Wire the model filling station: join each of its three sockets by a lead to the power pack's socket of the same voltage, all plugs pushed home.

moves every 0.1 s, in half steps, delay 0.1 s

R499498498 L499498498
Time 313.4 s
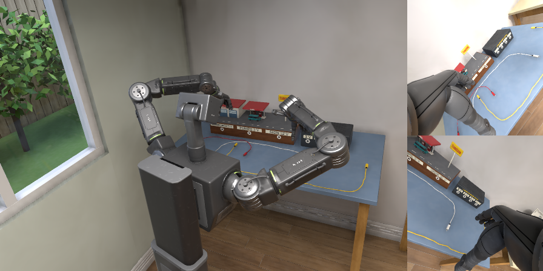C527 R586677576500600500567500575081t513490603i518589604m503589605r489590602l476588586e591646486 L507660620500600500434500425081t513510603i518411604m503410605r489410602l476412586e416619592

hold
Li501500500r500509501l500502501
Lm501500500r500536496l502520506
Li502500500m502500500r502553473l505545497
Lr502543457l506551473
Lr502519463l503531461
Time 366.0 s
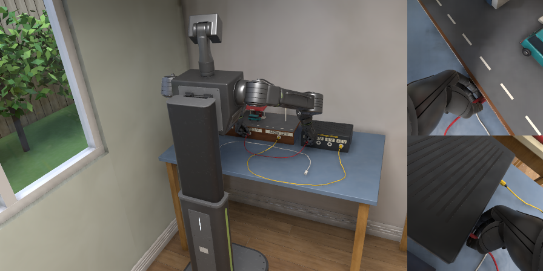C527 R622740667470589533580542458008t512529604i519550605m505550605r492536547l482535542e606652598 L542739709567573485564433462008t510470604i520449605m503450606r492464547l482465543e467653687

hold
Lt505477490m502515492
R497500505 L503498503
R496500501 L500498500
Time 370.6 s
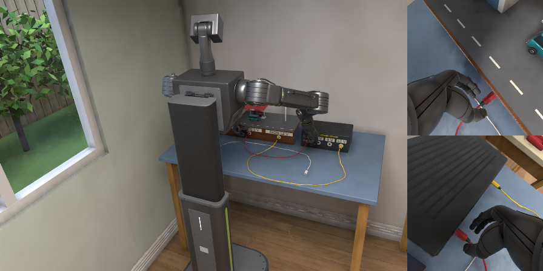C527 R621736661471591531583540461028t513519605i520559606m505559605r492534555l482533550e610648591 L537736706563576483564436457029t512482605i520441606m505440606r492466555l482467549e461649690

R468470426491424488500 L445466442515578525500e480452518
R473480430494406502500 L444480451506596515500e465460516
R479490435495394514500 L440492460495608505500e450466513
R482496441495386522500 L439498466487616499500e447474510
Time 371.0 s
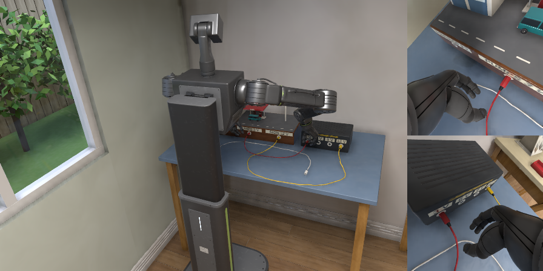C527 R617731648467594514594533497028t513519605i520559606m505559605r492534555l482533550e615641576 L527731696541585467548449428029t512482605i520441606m505440606r492466555l482467550e455641694

R483500442494384524500 L438500471485618498500e455478508
R484502448492382523500 L441502472485620498500e464482505
R485504450491382519500 L443502474487620499500
R483504451489382513500 L445504471492620500500
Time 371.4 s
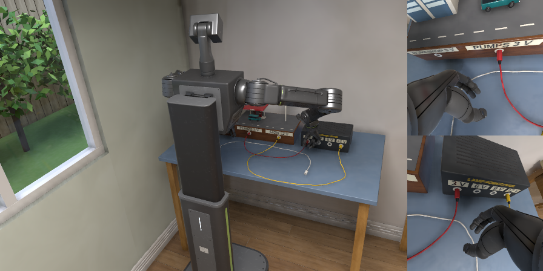C527 R614731639457590490579543543028t513519605i520559606m505559605r492534555l482533550e616638571 L519731691518582445505444417028t512482605i520441606m505440606r492466555l482467550e450638695

R480502447492382508500 L444502469496618501500
R477500444495382503500e502492491 L441502466502618499500e486488502
R475500443500384500500e502492485 L439500464507618496500e477494500
R475502443506384498500e501490479 L438500462510616491500e465500499
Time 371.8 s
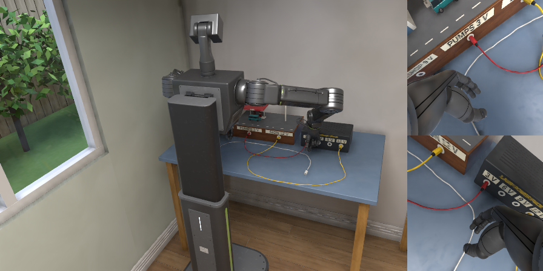C527 R612731631467586461539550577028t513519605i520559606m505559605r492534555l482533550e616637569 L509731687482580443457441431028t512482605i520441606m505440606r492466555l482467550e446637695

R474504441512386499500 L438502461513616486500
R473504439516386500500 L436502461515614477500e436506492
R475504438524386504500 L436502461513614470500e422506487
R479504435527388509500 L434502462511612462500e406512479
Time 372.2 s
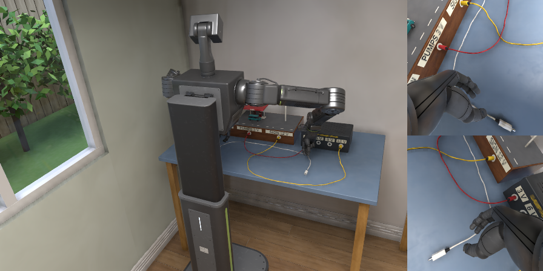C527 R609732621498589454481545587028t513519605i520559606m505559605r492534555l482533550e616636562 L498732682458586471418450471028t512482605i520441606m505440606r492466555l482467550e437637694

R481506437531392517500 L437506465505608457500e407512475
R487512441533398522500 L440514468500602452500e409518470
R490524453532412527500 L450524474494590452500e425528468
R495538466531428531500 L462536483490574453500
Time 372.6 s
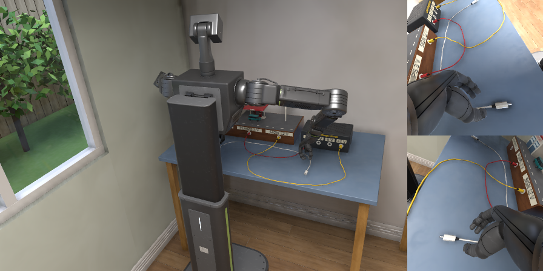C527 R607733613511594469438531572028t513519605i520559606m505559605r492534555l482533550e616635557 L490733678466594493407468515028t512482605i520441606m505440606r492466555l482467550e426638691

R498540478530450534500 L475540492486552454500
R503534487528468536500 L485534498482532457500
R503522495523484531500 L490522501484516465500
hold
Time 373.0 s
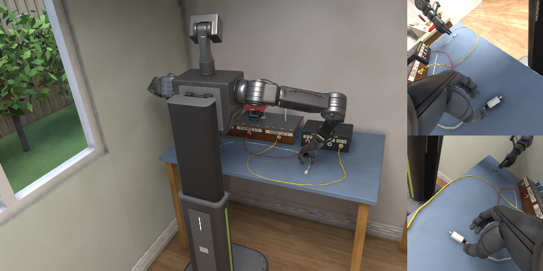C527 R607740609500599488414506551028t513519605i520559606m505559605r492534555l482533550e615641557 L486739676490599493412494548028t512482605i520441606m505440606r492466555l482467550e416646685

L494504500496502486500
hold
hold
hold
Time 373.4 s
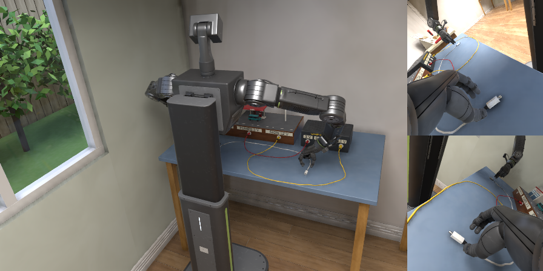C527 R607741609494599492413498549028t513519605i520559606m505559605r492534555l482533550e614642558 L486740676497599490413502549028t512482605i520441606m505440606r492466555l482467550e415648684

hold
R497500497 L499502498
R494512491 L496514493
R490526486500498500500 L494528487500498500500
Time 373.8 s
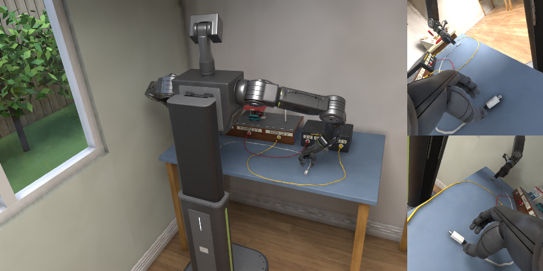C527 R607741609494599492413498549028t513519605i520559606m505559605r492534555l482533550e614642558 L486740676498600490413503549028t512482605i520441606m505440606r492466555l482467550e414648683

R487534483 L492536484
R486534485 L491538482
R488530487500498500500 L492534486
R491524490 L493526489
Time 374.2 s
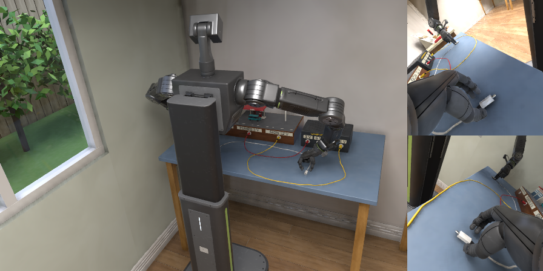C527 R605746607493599492412498548028t513519605i520559606m505559605r492534555l482533550e614645559 L485746673498599490413503549028t512482605i520441606m505440606r492466555l482467550e415651682

R496516493 L494518493
R497510495
hold
R498502499 L499502498
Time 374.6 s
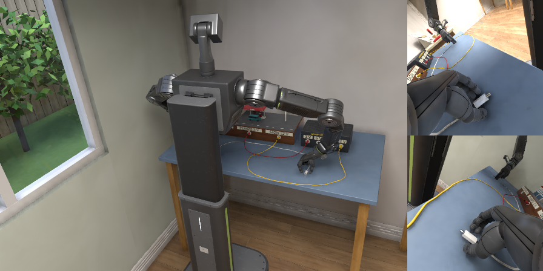C527 R605748606493599492412498548028t513519605i520559606m505559605r492534555l482533550e613647559 L485748673498600490413503549028t512482605i520441606m505440606r492466555l482467550e416653682

hold
hold
Lt501499500
hold
hold
Lt501499499
Rt499500500 Lm501500500
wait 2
R500500500t499504500i500496500m500498500 L498500501t500499501i500504500m500503500
R501500502t500506500i500494500m500495500 L499500502t500497501i500506500m500505500
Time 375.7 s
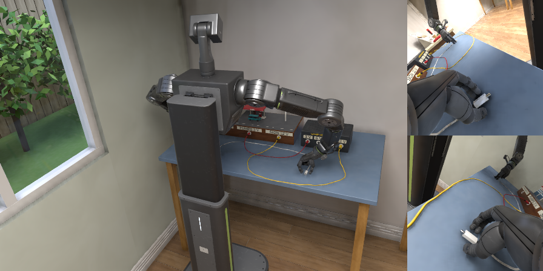C527 R605748606494599492412498548028t513519605i520559606m505559605r492534555l482533550e613647559 L485748673498600490413503549027t513481604i520441606m506441605r492466555l482467550e416653682

Ri500494500 Lt500496500i500506500m500505500
Rt500506500i500494500m500495500 Lt499494500i500506500m500505500
Rt500505500i500494500m500495500 L500500500t499494500i500506500m500505500
Rt500506499i500494499m500495500 Li500506500m500505500
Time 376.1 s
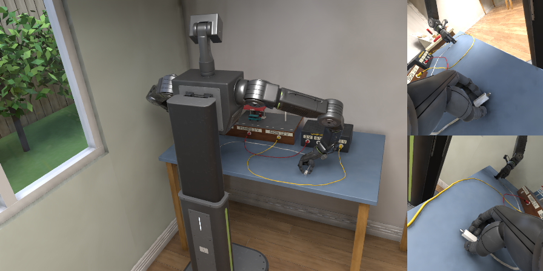C527 R605748606494599492412498548017t513524605i520552606m505554605r492534555l482533550e613647560 L485748673498600490413503549018t513477605i520447606m506446605r492466555l482467550e416653682

Rt499506499i500494499m500495500 Lt500495500i500507500m500505500
Rt500502499i500499499m500495500 Lt500499499i500501499m500505500
Rt500505498i499498499m500499499 Lt500495498i500504498m499502499
Rt501511497i499496498m499497498r500500499l500500499 Lt501488497i499506498m499503498r500500499l500500499
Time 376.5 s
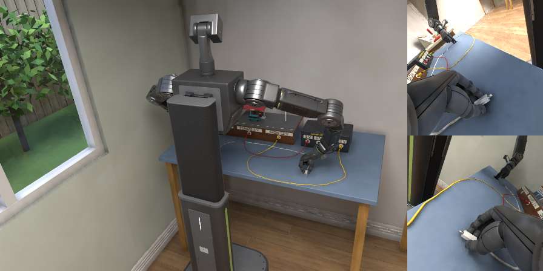C527 R605748606494599492412498548011t513525605i520548606m506549606r492534555l482533550e613647560 L485748673498600490413503549011t512475605i520452606m506451606r492466555l482467550e416653682

Rt502517495i498492498m499495497r500500497l500500498 Lt502482495i498508498m499505497r500500497l500500498
Rt502517494i498492497m499493497 Lt502481494i498509497m500507497
Rt502519493i498490496m500492496r500500498l501500498 Lt503480492i498511495m500508496l501500498
R500492500500502500500t502521492i498488496m500491496r500500498l501501498 L500492500500498500500t503477491i497513494m499510495r500500498l501500498
